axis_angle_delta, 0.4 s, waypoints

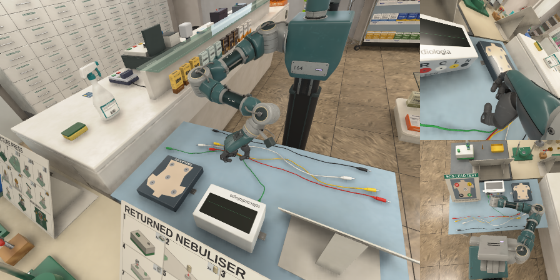R 500 -126 96, -5 -5 -100, 61 -79 1, 16, tips 17 25 106, 17 69 108, 6 44 74, -10 41 66, -22 39 60. Base. Camera 965 116 669, -61 -45 -66, -51 85 -12

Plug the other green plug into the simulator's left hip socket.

position: -3.6 -6.8 0.9; rotation: -0.62 0.31 0.72 27.5; gripper: 1.6; thumb: 0.0 0.0 0.0; index: 0.0 0.0 0.0; middle: 0.0 0.0 0.0; ring: 0.0 0.0 0.0; little: 0.0 0.0 -0.1
base: 0.0 0.0 0.0
